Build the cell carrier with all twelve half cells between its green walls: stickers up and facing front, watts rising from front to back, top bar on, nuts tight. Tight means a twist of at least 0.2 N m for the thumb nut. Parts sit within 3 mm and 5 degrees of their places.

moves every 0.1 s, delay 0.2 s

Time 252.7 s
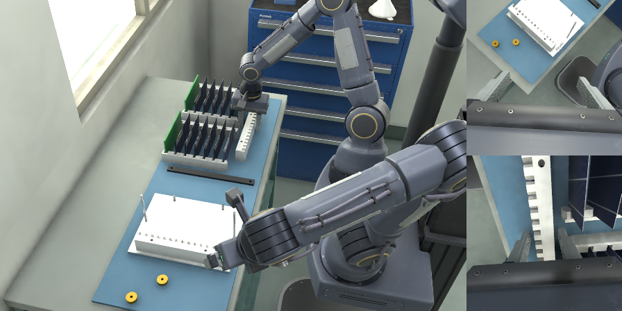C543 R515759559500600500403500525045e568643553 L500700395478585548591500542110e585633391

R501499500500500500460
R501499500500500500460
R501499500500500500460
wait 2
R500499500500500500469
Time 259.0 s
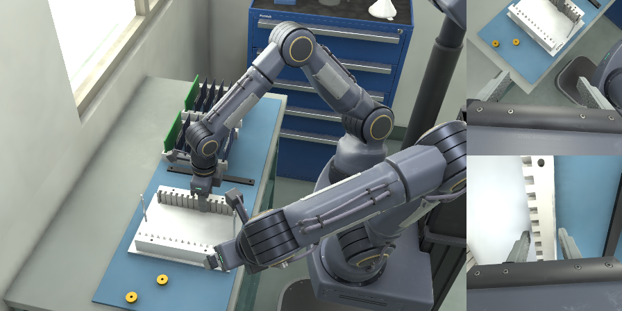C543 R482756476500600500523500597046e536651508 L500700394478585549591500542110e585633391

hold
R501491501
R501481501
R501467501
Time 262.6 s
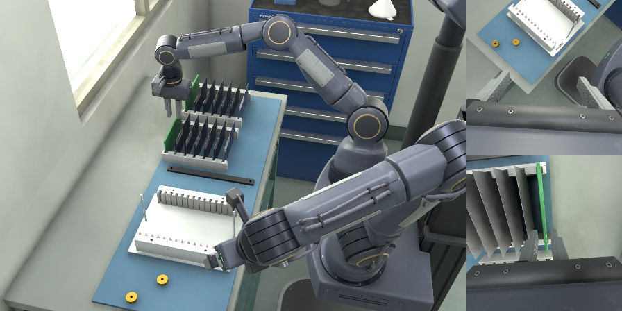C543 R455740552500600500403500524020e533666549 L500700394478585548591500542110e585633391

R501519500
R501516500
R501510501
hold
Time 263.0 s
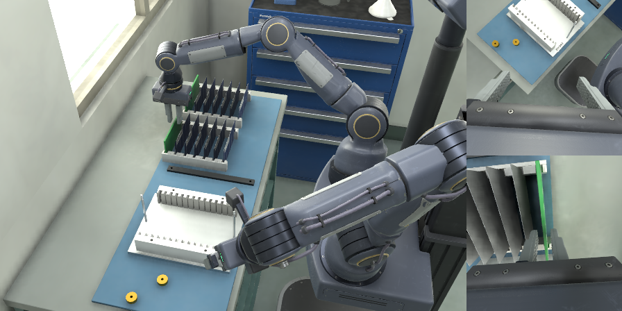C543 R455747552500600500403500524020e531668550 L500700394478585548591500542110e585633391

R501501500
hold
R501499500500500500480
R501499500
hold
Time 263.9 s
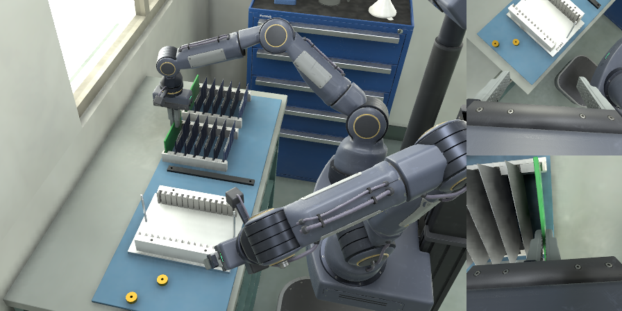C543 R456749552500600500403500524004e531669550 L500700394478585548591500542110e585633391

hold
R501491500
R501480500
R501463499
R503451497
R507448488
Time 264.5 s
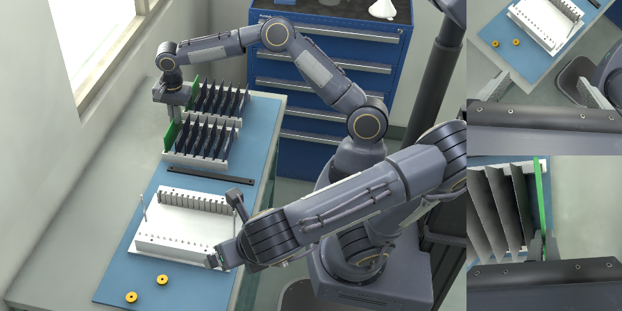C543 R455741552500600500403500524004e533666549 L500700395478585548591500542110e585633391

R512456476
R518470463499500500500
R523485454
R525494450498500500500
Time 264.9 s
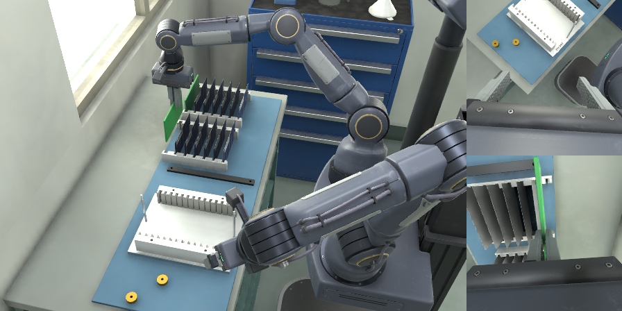C543 R460722542499600500403499524004e539656545 L500700394478585548591500542110e585633391

R525498448
R525499449498500500500
R525499450
R525499450498500500500
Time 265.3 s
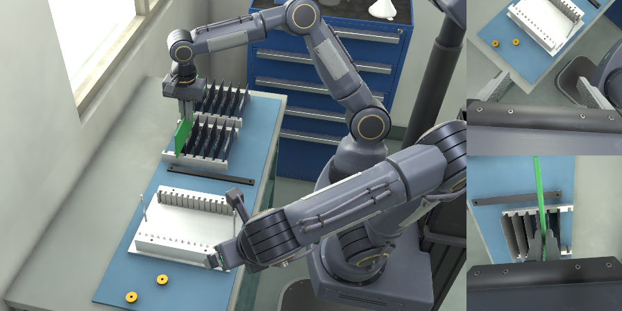C543 R470721519499600498403500524004e545648540 L500700394478585548591500542110e585633391

R525499448
R525499449
R526499449499500500500
R525500450498500500500
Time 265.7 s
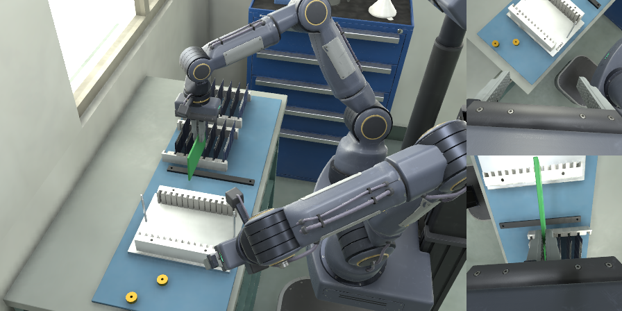C543 R480721497499600496403500524004e549644534 L500700394478585548591500542110e585633391

R524500450
R524502450498499500500
R525505450
R524510454498500501500
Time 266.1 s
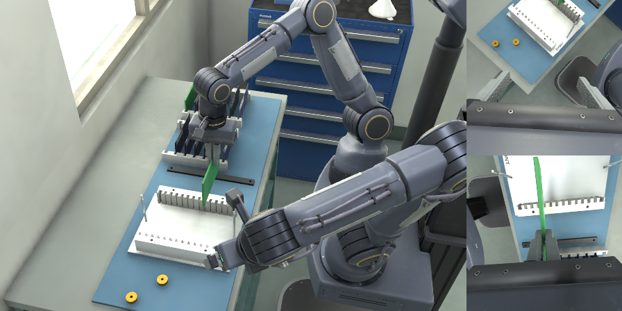C543 R490722475499600494403500524004e549642526 L500700394478585548591500542110e585633391

R520514461
R513517475
R506517490
R502510499
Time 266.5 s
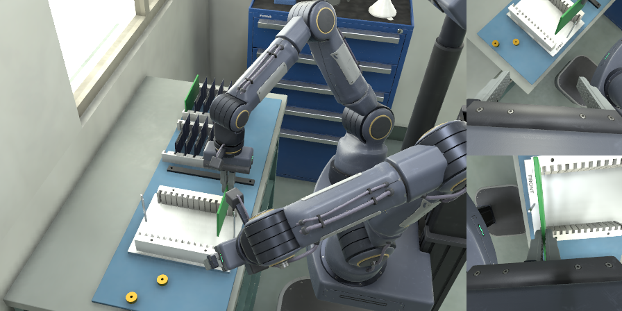C543 R498728458498600493403500523004e547642517 L500700394478585549591500542110e585633391

hold
hold
hold
hold
hold
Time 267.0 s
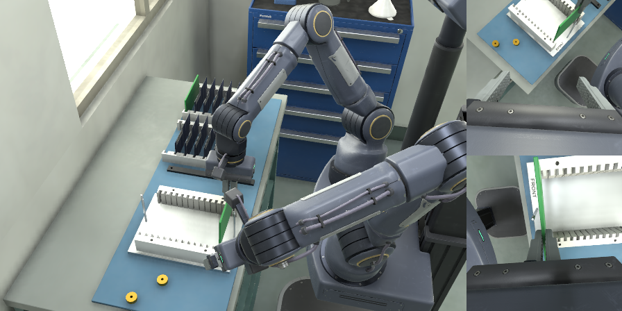C543 R498731457498600493403500524004e546643517 L500700394478585549591500542110e585633391

R502499502
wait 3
R501502501
R501505501
R501507501
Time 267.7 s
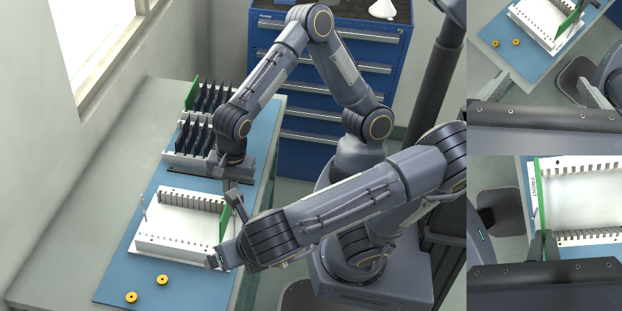C543 R498731457498600493403500524004e546643517 L500700394478585549591500542110e585633391

R501507501
R501507502
R502507503
R502508502501500500500
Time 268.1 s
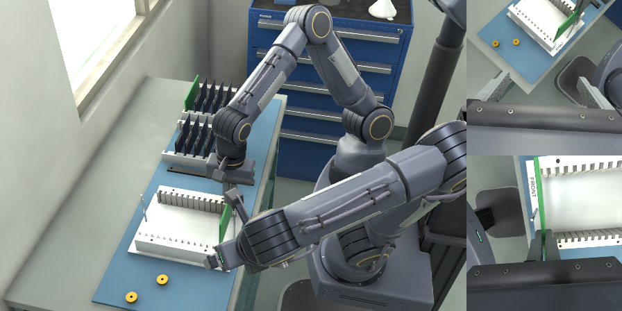C543 R498734458498600493403500524004e545643517 L500700394478585549591500542110e585633391

R501510500502500499500e492506496
R500514498505500499500e489508490
R500517497506500499500
R501516498
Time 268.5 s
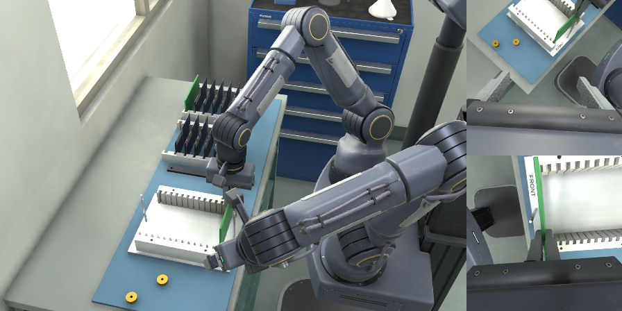C543 R498739458499600495403500524004e542646514 L500700394478585549591500542110e585633391

R501513500
R502507501
hold
hold
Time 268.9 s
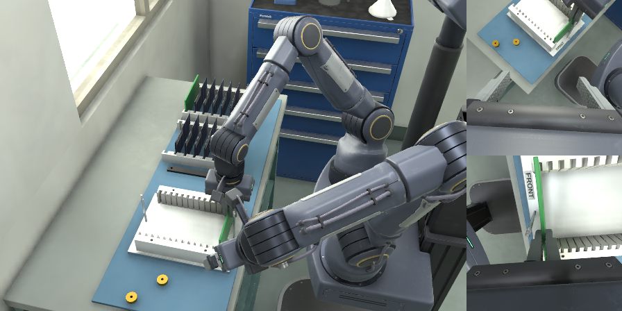C543 R498745457500600500403500524004e539648511 L500700394478585549591500542110e585633391

hold
hold
R501499500500500500510
R501499500500500500508
hold
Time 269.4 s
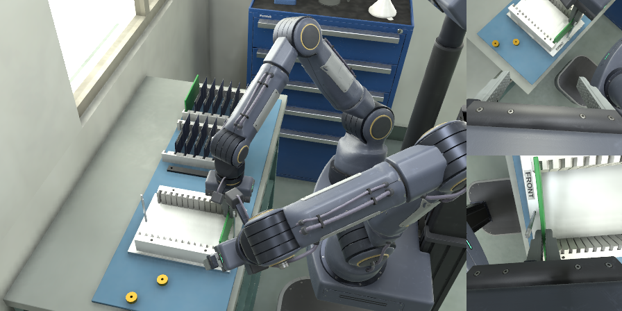C543 R498746457500600500403500523004e539648511 L500700394478585549591500542110e585633391

hold
hold
hold
hold
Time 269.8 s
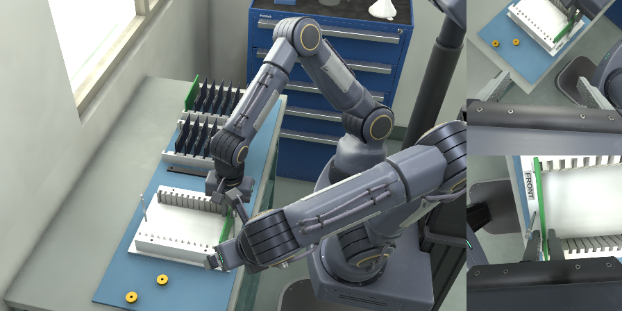C543 R498746457500600500403500523012e539648511 L500700394478585549591500542110e585633391

hold
R501491501
R501480502
R500468508
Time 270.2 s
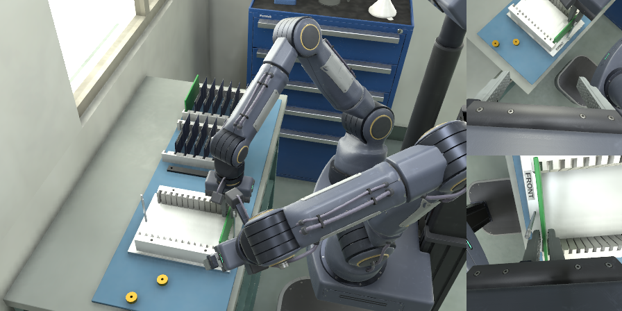C543 R498744457500600500403500524012e539648511 L500700394478585549591500542110e585633391

R498462517500500500508
R494468533
R491482547
R490492554
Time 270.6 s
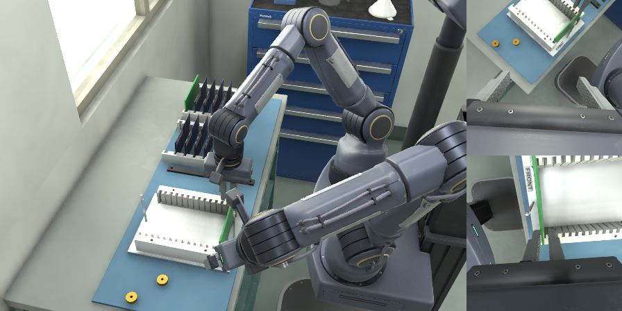C543 R496730464500600500403500523012e546643518 L500700394478585549591500542110e585633391

R489497556
R489500556
R489500555
R489499556
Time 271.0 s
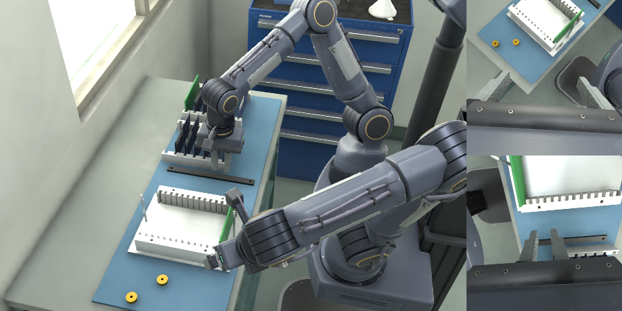C543 R491729488500600500403500523020e551642531 L500700394478585549591500542110e585633391

R489499556
R489500555
R489500555
R489499555
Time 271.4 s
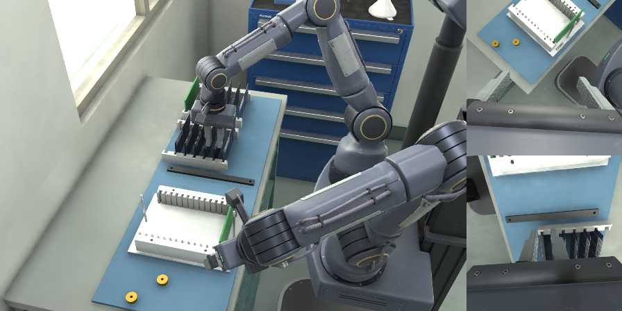C543 R487729512500600500403500523020e554642540 L500700394478585549591500542110e585633391

R489499555
R489500555
R489500556
R489499554
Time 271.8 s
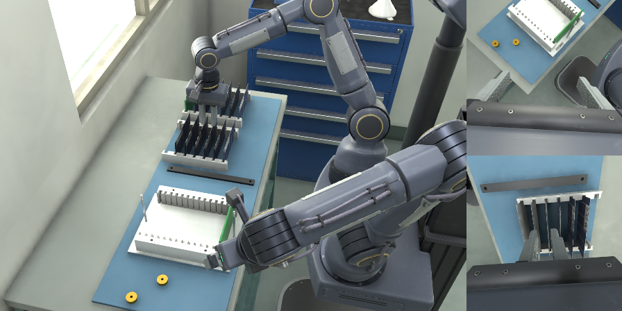C543 R482729536500600500403500523020e555645547 L500700394478585549591500542110e585633391

R489499555
R489500556
R489500556
R489500554
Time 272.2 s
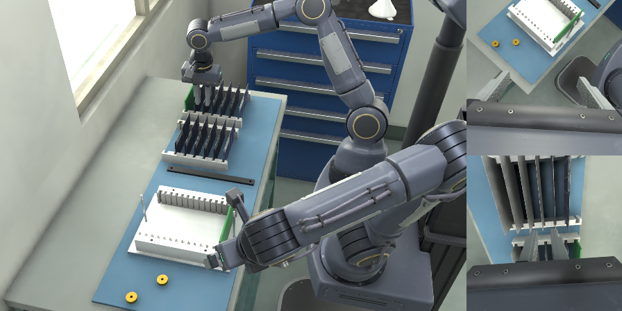C543 R477729560500600500403500523020e553651554 L500700394478585549591500542110e585633391

R489501554
R489503554
R489507553
R490513549
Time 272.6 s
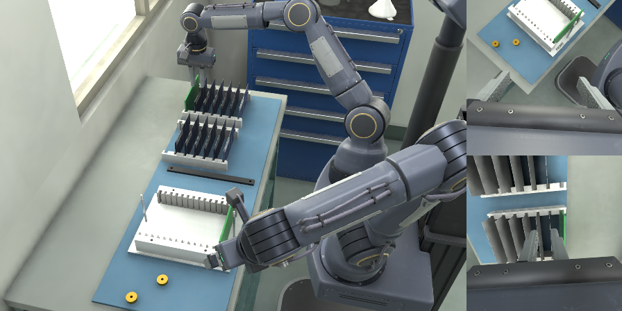C543 R472729584500600499403500523020e546661560 L500700395478585548591500542110e585633391

R491519544
R494521529
R497518513
R500509503
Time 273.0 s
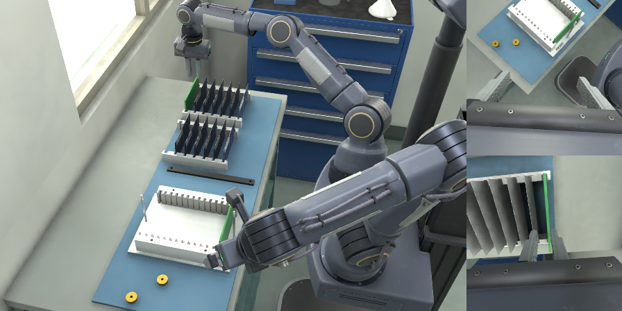C543 R468737602500600499403501523020e537677565 L500700395478585548591500542110e585633391

hold
hold
hold
hold
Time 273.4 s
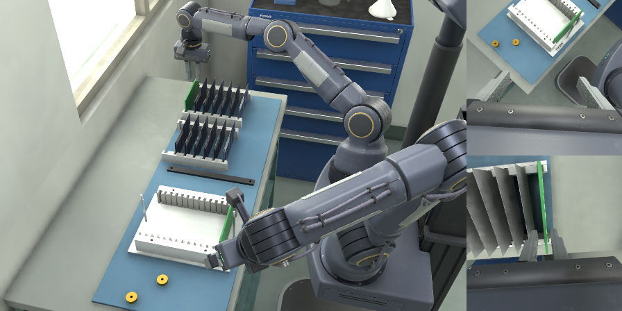C543 R468740603500600500403500523020e537678566 L500700395478585548591500542110e585633391

hold
R501499499
R500499498
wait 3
R502503499
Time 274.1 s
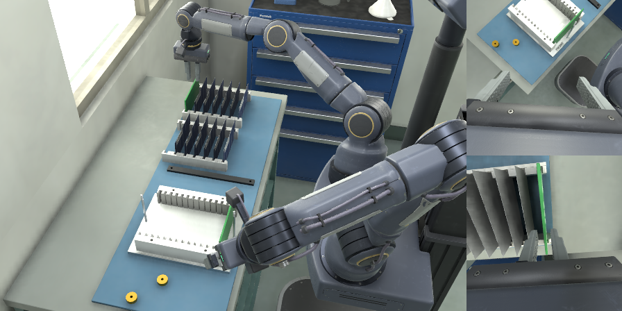C543 R468740603500600500403500523020e537678566 L500700395478585548591500542110e585633391

R502508499
R501514500
R500518500
R501516500
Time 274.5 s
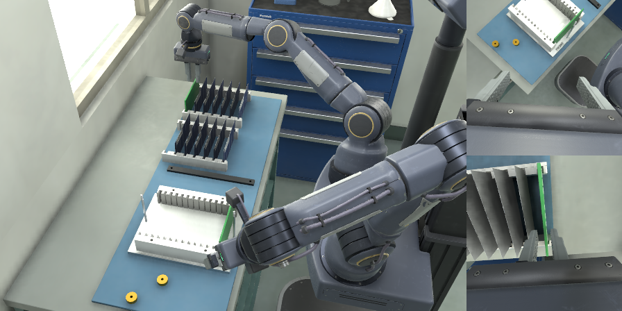C543 R468742603500600500403500524020e537678566 L500700395478585548591500542110e585633391

R501511500
R501505500
hold
hold
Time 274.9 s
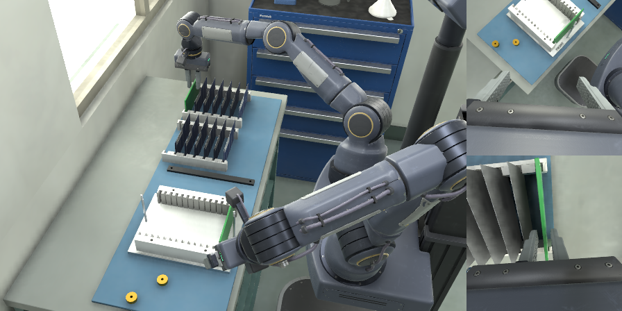C543 R468749603500600500403500523020e537680567 L500700395478585548591500542110e585633391

R501499500500500500480
hold
hold
R501499499
hold
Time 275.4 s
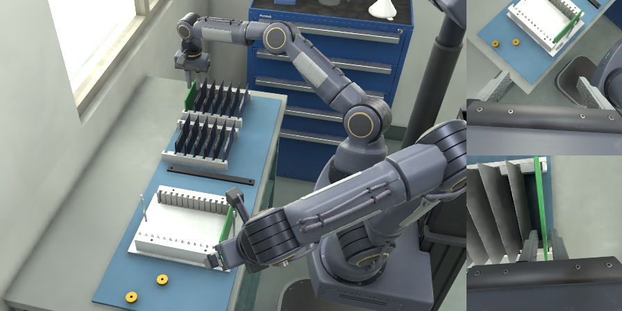C543 R468749603500600500403500524015e537680567 L500700395478585548591500542110e585633391

hold
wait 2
R501491500
R501480500
R501464499
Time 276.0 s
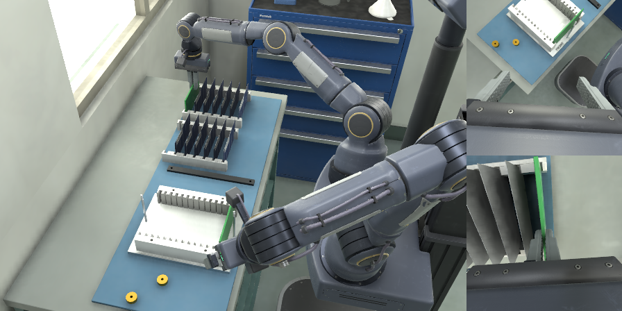C543 R468749603500600500403500524004e537680567 L500700395478585548591500542110e585633391

R501454496
R500448489
R499450481
R497455470
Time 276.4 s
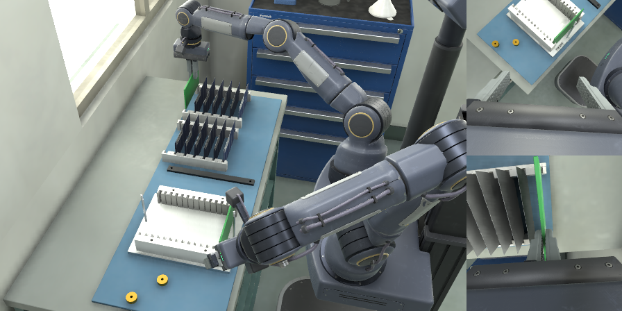C543 R468732602500600500403500524004e536676563 L500700395478585548591500542110e585633391

R496463461499500500500
R495475454
R494482448
R494489446499500500500
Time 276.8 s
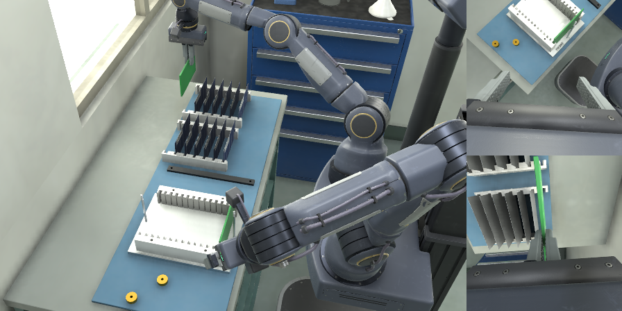C543 R466715588500600499403500524004e537667556 L500700395478585548591500542110e585633391

R494494445498500501500
R494498446
R494499445
R493499445499500500500
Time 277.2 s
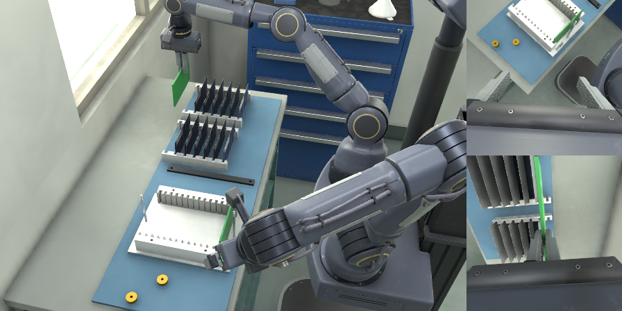C543 R462711565499600498403500524004e539658549 L500700394478585548591500542110e585633391

R493499444498500500500
R494499446
R494499446e492501482
R494499445499500500500
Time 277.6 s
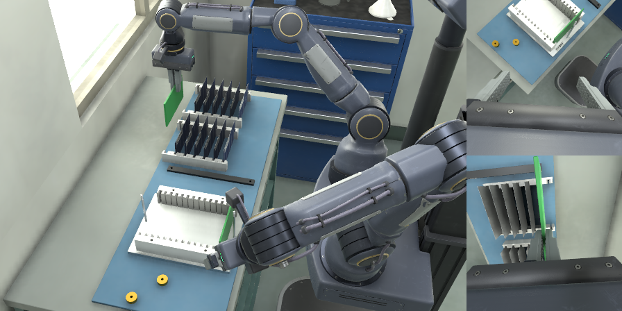C543 R458711541499600497403500524004e537656540 L500700394478585548591500542110e585633391

R494499447498500500500
R494499446
R494499447499500501500
R493499447499500501500
